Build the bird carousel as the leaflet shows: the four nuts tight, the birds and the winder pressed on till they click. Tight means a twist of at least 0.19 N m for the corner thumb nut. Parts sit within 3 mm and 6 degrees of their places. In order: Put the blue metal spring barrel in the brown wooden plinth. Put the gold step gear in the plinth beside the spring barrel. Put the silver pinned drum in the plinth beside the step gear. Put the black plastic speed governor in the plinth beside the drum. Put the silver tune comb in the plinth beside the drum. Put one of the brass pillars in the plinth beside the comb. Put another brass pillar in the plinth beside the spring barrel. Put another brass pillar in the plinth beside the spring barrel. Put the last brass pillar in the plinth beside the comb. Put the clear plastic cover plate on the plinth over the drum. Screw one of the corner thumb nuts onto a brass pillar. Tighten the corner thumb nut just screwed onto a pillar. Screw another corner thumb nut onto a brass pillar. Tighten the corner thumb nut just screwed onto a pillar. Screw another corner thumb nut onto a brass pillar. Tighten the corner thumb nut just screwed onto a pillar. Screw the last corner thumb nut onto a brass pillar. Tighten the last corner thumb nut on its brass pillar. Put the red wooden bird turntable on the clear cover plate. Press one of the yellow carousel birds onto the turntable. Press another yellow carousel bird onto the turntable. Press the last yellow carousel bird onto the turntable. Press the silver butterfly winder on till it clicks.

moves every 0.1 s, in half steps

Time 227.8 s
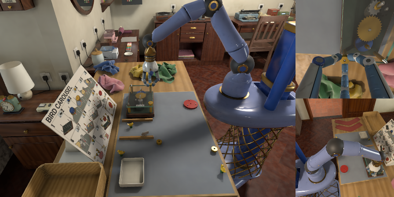C536 R497637473500600500416500554018t500483646i514508646m485509646e569535471

R502500502500606500500e499498484
R502500502500608500500
R502500500500608500500
R502500500500606500500
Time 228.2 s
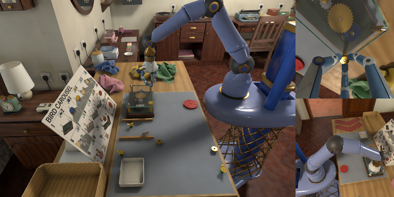C536 R497637473500600500481500598018t500483646i514508647m485509646e568535466

R502500500500608500500
R502500500500608500500
R502500500500606500500
R504500499500606500500
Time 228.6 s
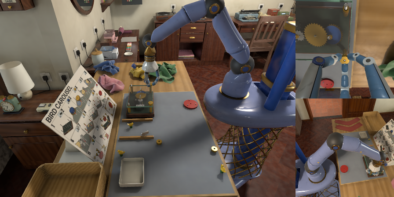C536 R497637473500600500559500581018t500483646i514508647m485509646e567535461

R504500499500606500500
R502500500500608498500
R502500500500602498500e495502485
R502500498500562500500
